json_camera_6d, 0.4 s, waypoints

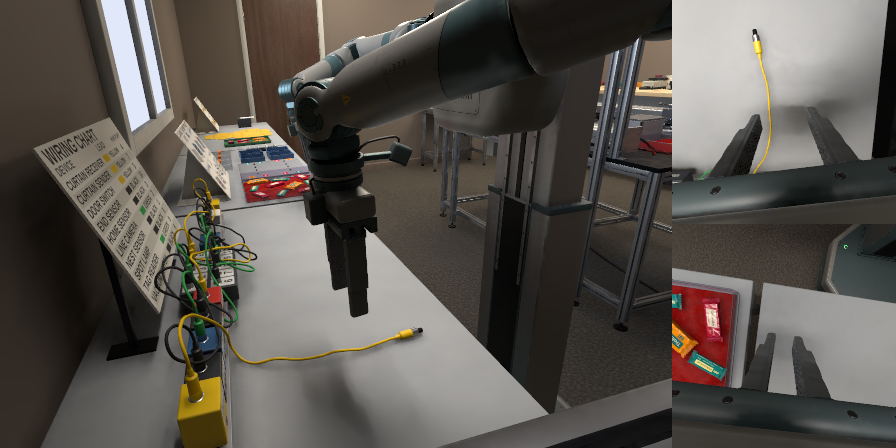R -80 -190 1384, 22 89 40, 27 34 -90, 24. L 19 100 587, 9 91 40, 33 35 -88, 64. Base. Camera 447, -6 -93 -36
{"right": {"position": [-0.080, -0.190, 1.384], "rotation": [0.939, -0.303, 0.163, 0.265, 0.336, -0.904], "gripper": 0.024}, "left": {"position": [0.019, 0.100, 0.587], "rotation": [0.938, -0.215, 0.273, 0.335, 0.350, -0.875], "gripper": 0.064}, "base": [0.000, 0.000, 0.000]}

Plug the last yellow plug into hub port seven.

{"right": {"position": [-0.080, -0.190, 1.384], "rotation": [0.939, -0.303, 0.163, 0.265, 0.334, -0.904], "gripper": 0.024}, "left": {"position": [0.106, 0.133, 0.671], "rotation": [0.755, -0.651, 0.080, 0.371, 0.323, -0.871], "gripper": 0.064}, "base": [0.000, 0.000, 0.000]}
